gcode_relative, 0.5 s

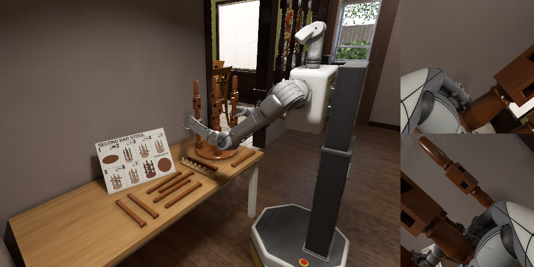R 571 -189 882, 16 98 -8, 99 -16 5, 28, tips 15 27 134, 24 71 135, 7 71 135, -12 74 131. L 779 -35 861, -12 -99 -6, -99 12 -2, 27, tips 15 -27 134, 25 -69 135, 7 -70 135, -11 -73 131. Base. Camera -198 1210 1411, 56 -73 -39, -80 -60 -4

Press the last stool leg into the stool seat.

T1 G91 G1 X-2.2 Y-4.5 Z0.3 A0.0 B0.0 C0.0 S12.9
T1 M100 (thumb) -1.0 0.0 0.0
T2 G91 G1 X0.0 Y0.0 Z0.0 A0.0 B0.0 C0.0 S11.9
